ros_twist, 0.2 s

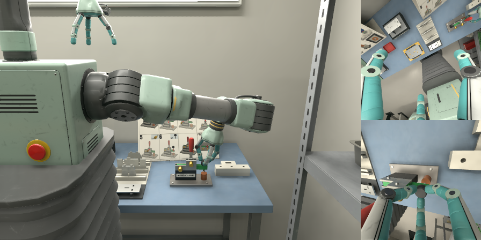R 428 -449 100, 1 27 -96, -50 -83 -24, 22, tips 0 -18 145, 15 9 144, -18 10 147. L 453 -11 584, 0 0 -100, 0 -100 0, 142, tips 0 82 147, 71 -41 147, -71 -41 147. Base. Camera -512 -348 554, 96 0 -28, 0 -100 0

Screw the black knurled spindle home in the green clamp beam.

right_twist: {linear: {x: -0.001, y: 0.002, z: 0.007}, angular: {x: 0.17, y: -0.55, z: 1.73}}
right_gripper: {position: 0.025}
right_thumb: {thumb_x: 0.000, thumb_y: -0.021, thumb_z: 0.005}
right_index: {index_x: 0.024, index_y: 0.011, index_z: 0.005}
right_middle: {middle_x: -0.031, middle_y: 0.016, middle_z: 0.010}
left_twist: {linear: {x: 0.000, y: 0.000, z: 0.000}, angular: {x: 0.00, y: 0.00, z: 0.00}}
left_gripper: {position: 0.142}
left_thumb: {thumb_x: 0.000, thumb_y: 0.000, thumb_z: 0.000}
left_index: {index_x: 0.000, index_y: 0.000, index_z: 0.000}
left_middle: {middle_x: 0.000, middle_y: 0.000, middle_z: 0.000}
cmd_vel: {linear: {x: 0.000, y: 0.000}, angular: {z: 0.00}}
